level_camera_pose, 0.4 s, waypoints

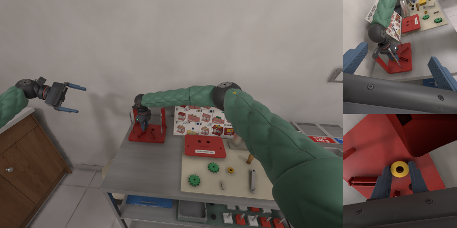R -177 668 761, 0 100 0, 42 0 91, 31. L -448 368 621, 95 31 8, -11 55 -83, 110. Base. Camera 1567, 0 59 81, 100 -1 0
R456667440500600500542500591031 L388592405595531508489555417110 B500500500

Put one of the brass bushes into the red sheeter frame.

R456668440500600500542500591021
